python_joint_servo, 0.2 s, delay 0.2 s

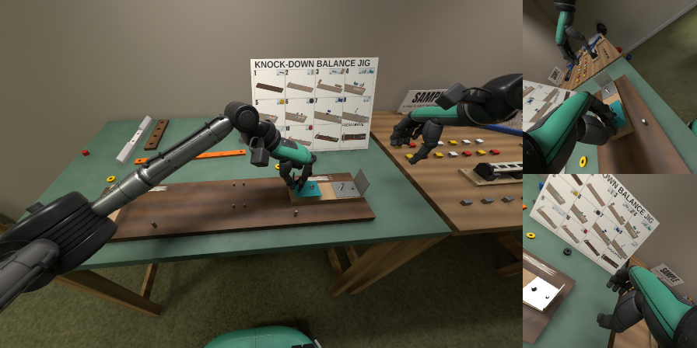R joints 91 94 -75 118 -102 64 -151, 472 -390 154, 0 0 -100, 100 -1 0, 52, tips 15 13 124, 21 80 125, 4 80 125, -12 81 122, -28 83 110. L joints 67 15 -60 92 79 -70 -21, 449 -125 76, -6 -11 -99, -7 99 -10, 0, tips 16 -40 124, 27 -50 125, 7 -53 125, -10 -43 56, -22 -42 51. Torso joints 232. Base. Head -5 38. Camera 146 -8 434, 69 -7 -72, -9 -100 1
right.servo_j([1.592, 1.639, -1.309, 2.068, -1.788, 1.110, -2.643])
right.gripper.move(0.052)
right.move_thumb(0.015, 0.013, 0.124)
right.move_index(0.021, 0.080, 0.125)
right.move_middle(0.004, 0.080, 0.125)
right.move_ring(-0.012, 0.081, 0.122)
right.move_little(-0.028, 0.083, 0.110)
left.servo_j([1.178, 0.261, -1.055, 1.599, 1.372, -1.226, -0.372])
left.gripper.move(0.000)
left.move_thumb(0.016, -0.040, 0.124)
left.move_index(0.027, -0.050, 0.125)
left.move_middle(0.007, -0.053, 0.125)
left.move_ring(-0.010, -0.043, 0.056)
left.move_little(-0.022, -0.042, 0.051)
torso.move(0.232)
base.move(0.000, 0.000, 0.000)
head.move(-0.088, 0.662)

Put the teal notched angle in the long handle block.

left.servo_j([1.176, 0.252, -1.061, 1.580, 1.376, -1.230, -0.386])
left.move_thumb(0.020, -0.063, 0.114)
left.move_index(0.020, -0.039, 0.121)
left.move_middle(0.005, -0.043, 0.120)
left.move_ring(-0.011, -0.042, 0.056)
left.move_little(-0.021, -0.041, 0.052)
